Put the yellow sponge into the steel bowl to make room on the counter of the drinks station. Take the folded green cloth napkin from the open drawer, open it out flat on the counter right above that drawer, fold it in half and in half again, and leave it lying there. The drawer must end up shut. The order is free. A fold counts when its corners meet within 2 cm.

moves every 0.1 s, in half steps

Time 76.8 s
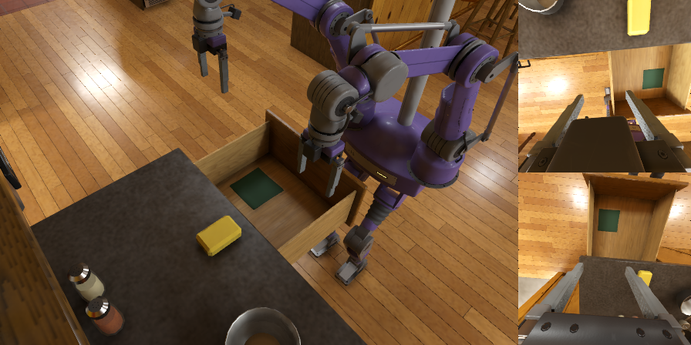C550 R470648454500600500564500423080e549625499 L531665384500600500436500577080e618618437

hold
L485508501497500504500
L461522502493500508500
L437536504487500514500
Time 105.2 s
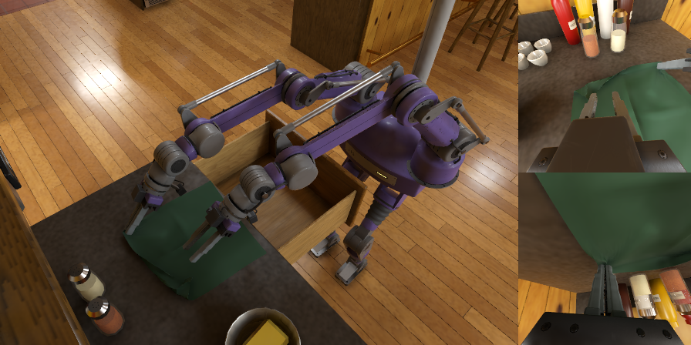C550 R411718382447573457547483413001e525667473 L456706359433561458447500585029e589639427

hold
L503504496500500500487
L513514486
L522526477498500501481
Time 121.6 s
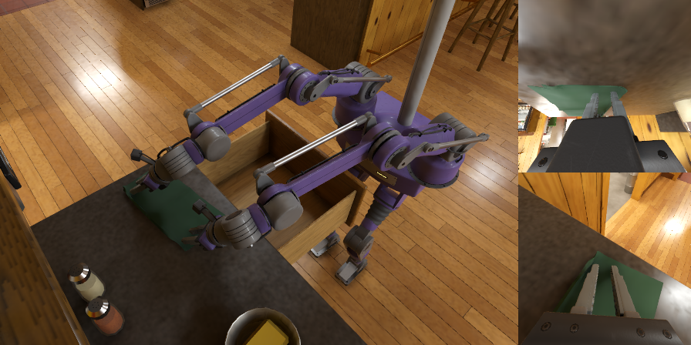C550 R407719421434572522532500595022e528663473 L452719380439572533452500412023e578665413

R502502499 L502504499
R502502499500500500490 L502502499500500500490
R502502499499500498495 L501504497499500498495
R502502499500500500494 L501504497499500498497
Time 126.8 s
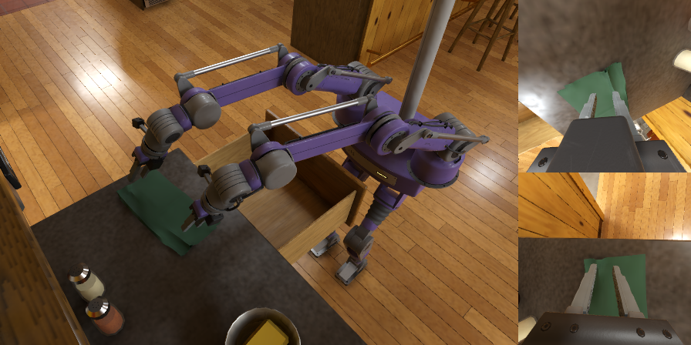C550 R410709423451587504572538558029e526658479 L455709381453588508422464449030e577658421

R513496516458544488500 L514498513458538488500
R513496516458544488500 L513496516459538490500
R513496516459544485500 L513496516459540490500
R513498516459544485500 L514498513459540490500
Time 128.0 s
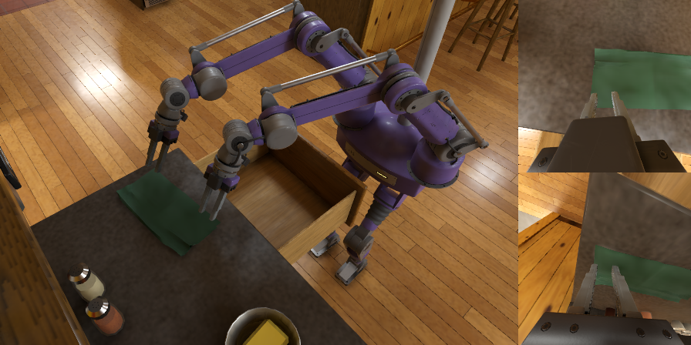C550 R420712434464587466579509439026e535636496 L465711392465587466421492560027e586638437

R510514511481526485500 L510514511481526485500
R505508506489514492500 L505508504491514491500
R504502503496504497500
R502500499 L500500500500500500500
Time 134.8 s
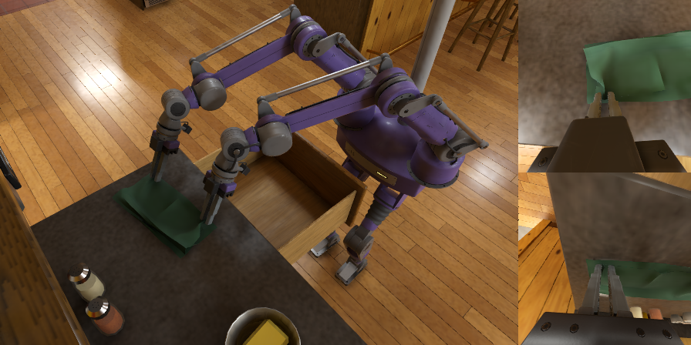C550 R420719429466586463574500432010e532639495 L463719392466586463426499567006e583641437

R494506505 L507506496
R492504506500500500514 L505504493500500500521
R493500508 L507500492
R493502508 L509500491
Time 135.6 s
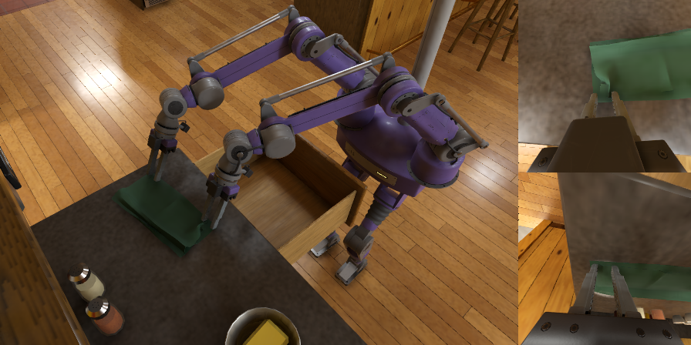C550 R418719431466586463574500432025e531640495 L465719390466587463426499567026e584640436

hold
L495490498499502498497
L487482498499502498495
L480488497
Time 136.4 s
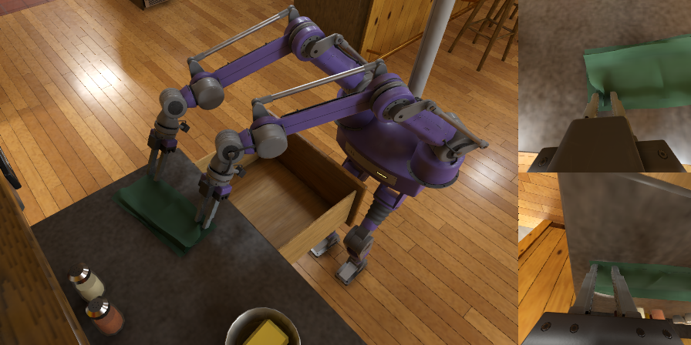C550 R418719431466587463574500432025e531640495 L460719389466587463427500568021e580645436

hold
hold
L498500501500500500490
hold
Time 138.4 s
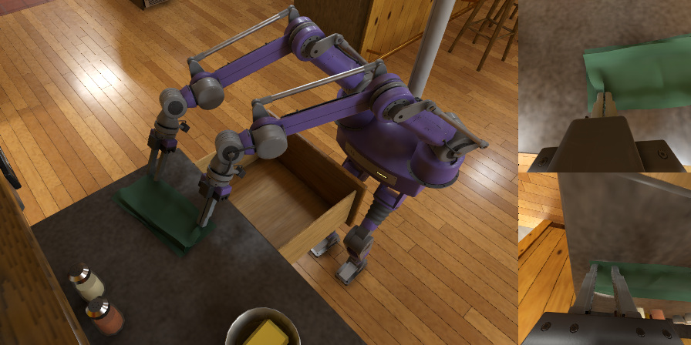C550 R418719431466586463574500432025e531640495 L460719389466587463427500568002e580645436

hold
hold
hold
hold
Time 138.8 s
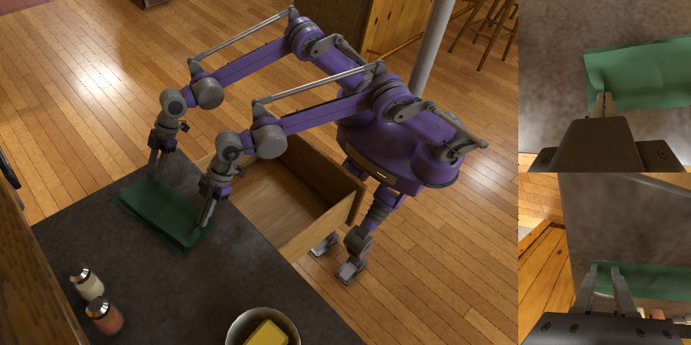C550 R418719431466586463574500432025e531640495 L460719389466587463427500568002e580645436

hold
hold
hold
hold
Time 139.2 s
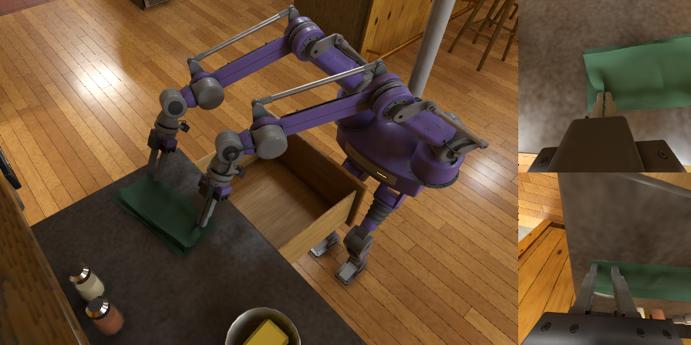C550 R418719431466586463574500432025e531640495 L460719389466587463427500568002e580645436

hold
hold
hold
hold
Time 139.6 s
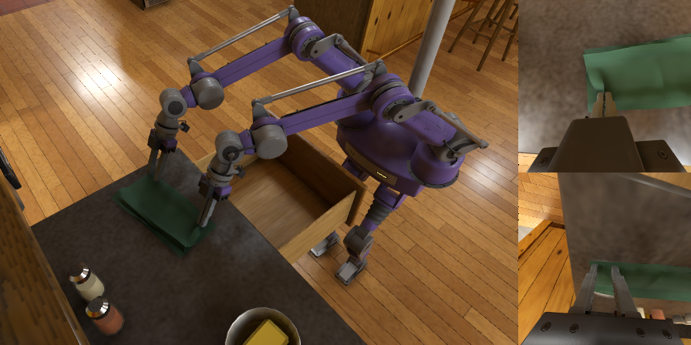C550 R418719431466586463574500432025e531640495 L460719389466587463427500568002e580645436

hold
hold
hold
hold
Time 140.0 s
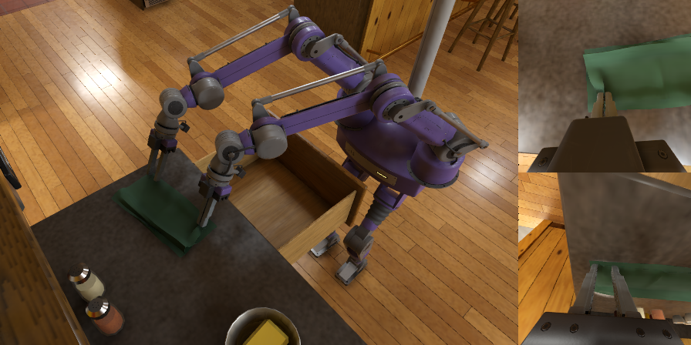C550 R418719431466586463574500432025e531640495 L460719389466587463427500568002e580645436

hold
hold
hold
hold
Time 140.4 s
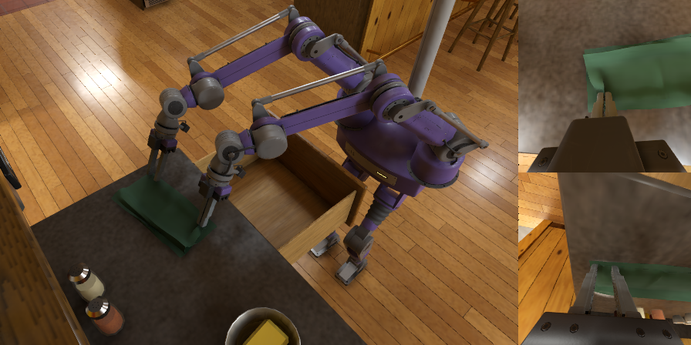C550 R418719431466586463574500432025e531640495 L460719389466587463427500568002e580645436

hold
hold
hold
hold
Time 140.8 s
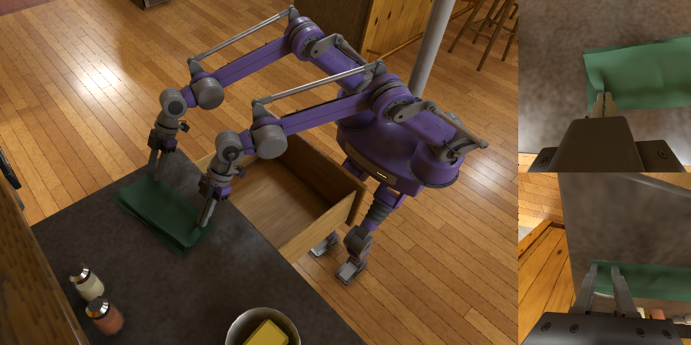C550 R418719431466586463574500432025e531640495 L460719389466587463427500568002e580645436

hold
hold
hold
hold
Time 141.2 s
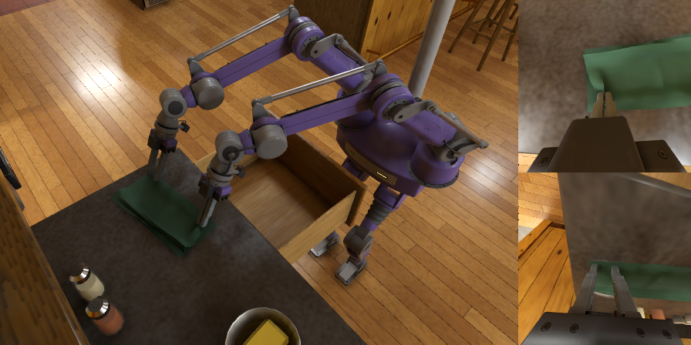C550 R418719431466586463574500432025e531640495 L460719389466587463427500568002e580645436

hold
hold
hold
hold
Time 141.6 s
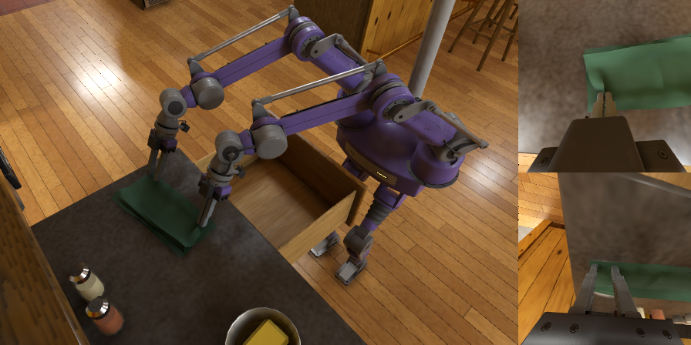C550 R418719431466586463574500432025e531640495 L460719389466587463427500568002e580645436

hold
hold
hold
hold
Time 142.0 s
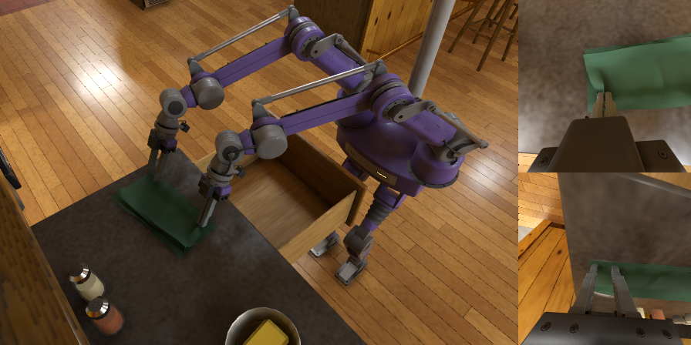C550 R418719431466586463574500432025e531640495 L460719389466587463427500568002e580645436

hold
hold
L504498503
L507496505
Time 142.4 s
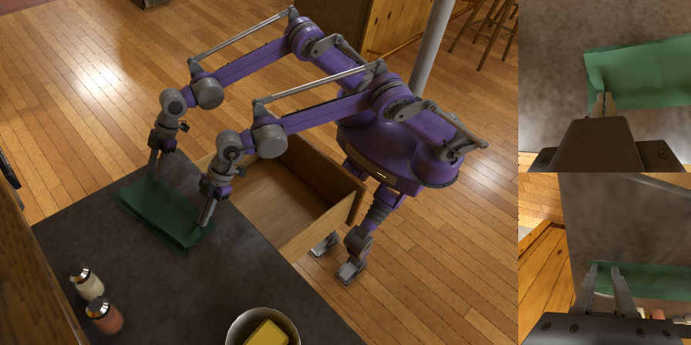C550 R418719431466586463574500432025e531640495 L460719389466587463427500568002e580644436

L511498508
L513500507
L513500507
L510500506
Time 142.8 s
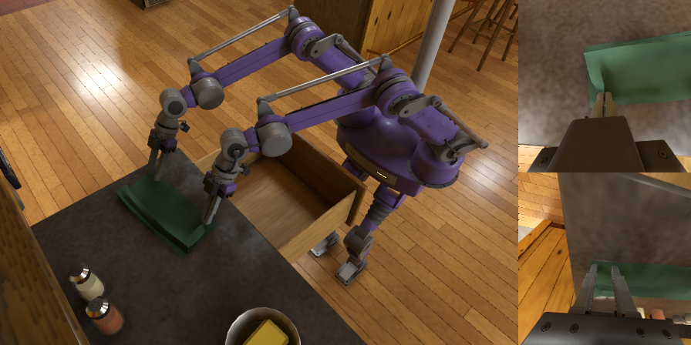C550 R418719431466586463574500432025e531640495 L463719391466587463427500568002e583642437

L506502503
hold
hold
L500500500
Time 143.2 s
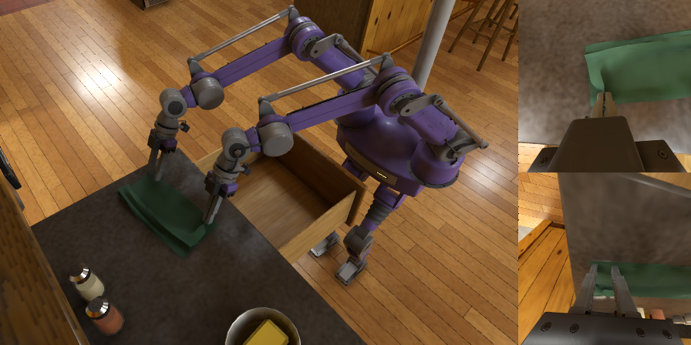C550 R418719431466586463574500432025e531640495 L464719391466587463427500568002e583641437

hold
L500502500
L500506500500498500500
hold
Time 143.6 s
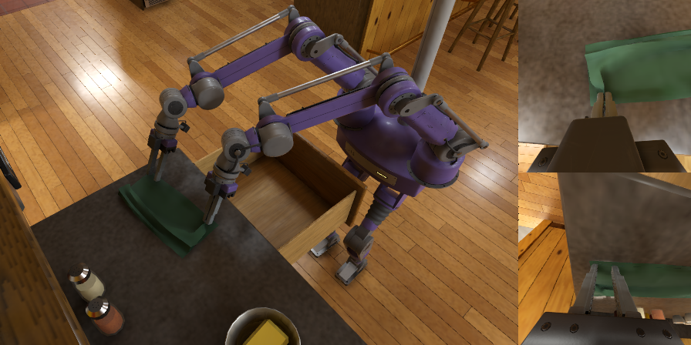C550 R418719431466586463574500432025e531640495 L464719391466587463426500567002e583641437

L500502500500500500508
L501502497
L504502495500500500515
L504502495
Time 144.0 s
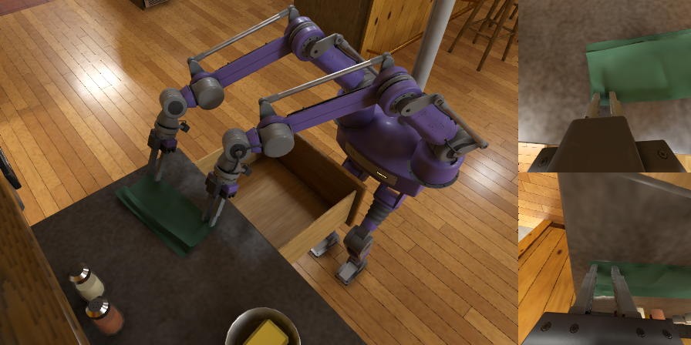C550 R418719431466586463574500432025e531640495 L464719391466586463426500568017e583641437

L504502495
hold
R500496500 L504496498
R504472503 L508474503
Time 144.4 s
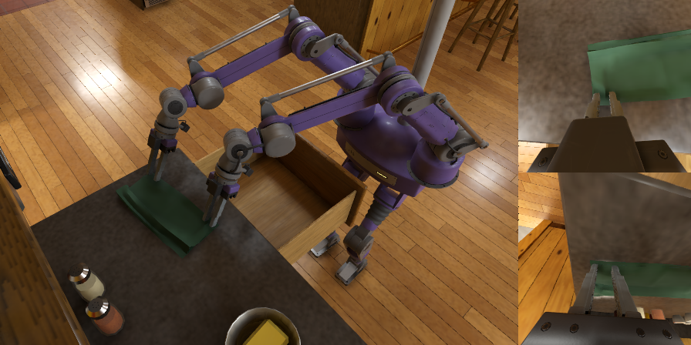C550 R418718431466587463574500432025e531639495 L465719390466587463426500568017e584640437

R507448505499504498507 L519452510502502499496
R510444497490518494500 L552448518503508496497
R510456486482534487515 L584458519503514494494
R509470479474546480500 L600468518505518493500
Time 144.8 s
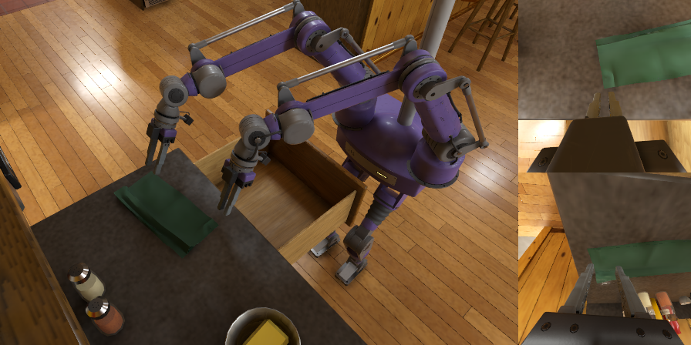C550 R420708430466585461560488421040e535636496 L478708394466588467431501573014e595630439

R509482477470554477509 L604476518507520492495
R508488476469556475500 L607478519508522489500
R507490474469556475508 L607478519508520489500
R506492472469556475500 L607478519506520490500
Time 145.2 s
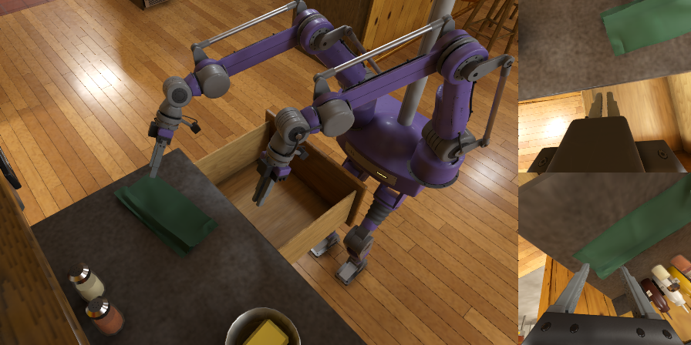C550 R422705424463582456519461410057e537634496 L501703398468592477444501583008e614619441

R508494473466556475504 L605480520506520490492
R509494475466556475500 L606484526506520490500
R509494475466554473500 L605488533507520492500
R509496475463552472500 L601494542507516492500
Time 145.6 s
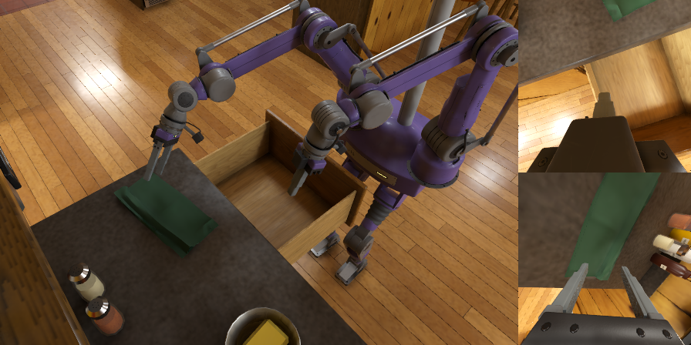C550 R424704419460578451474440425061e539633496 L524700404471595486457500590000e633613447

R509498475461550473500 L597500551504510491500
R509498475459548474500 L592506560504506491500
R509500477458548472500 L589512566504504491500
R509502477460550471500 L584516571503504492500
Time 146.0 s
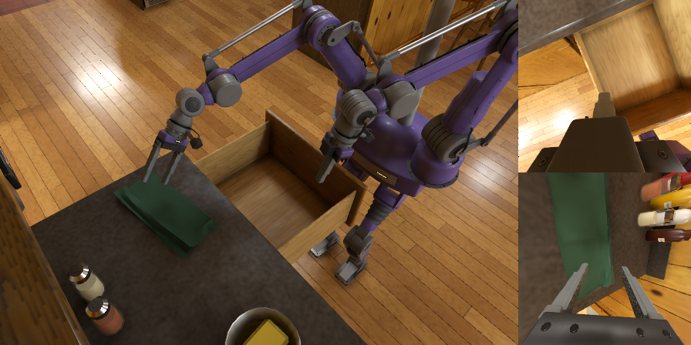C550 R425704413456570444439431461061e541631496 L544702417476597490461500592000e652612454

R510502477460548471500 L583518572503504492500
R510504477458546472500 L583516572503504494500
R510506477456544471500 L583518572503506494500
R510510477453540470500 L580524571503506494500
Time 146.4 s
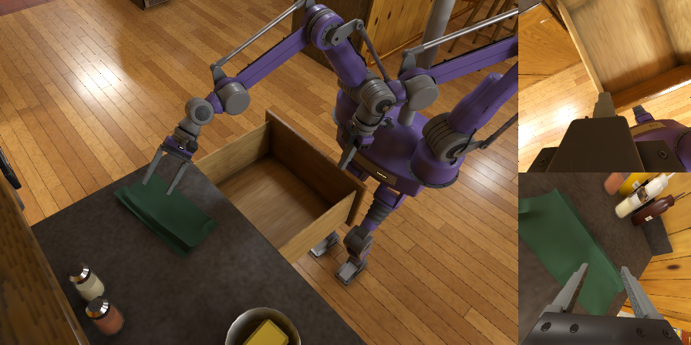C550 R428705408450561439419441507061e543630495 L563706433480598492465501594000e671616456

R510512477449536470500 L579530569504504491500
R510514477447532471500 L573544566
R509514477447532471500 L565560561503502496500
R509516477447532471500 L555576553
